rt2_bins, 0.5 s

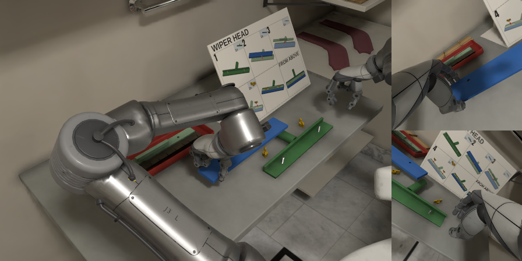R 661 -254 92, 0 0 -100, 86 51 -1, 34, tips 14 26 134, 25 76 136, 7 76 135, -11 43 71. L 511 211 69, 3 -4 -100, -86 -51 -1, 51, tips 13 -17 134, 26 -84 135, 7 -84 135, -11 -47 60. Base. Camera -143 410 752, 76 -18 -63, -25 -97 -2

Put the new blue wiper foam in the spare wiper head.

0 128 127 128 128 128 128 171 128 128 128 128 128 128 128 128 128 128 128 128 128 42 128 128 128 129 165 128 128 128 128 128 128 128 128 128 128 128 128 128 128 128
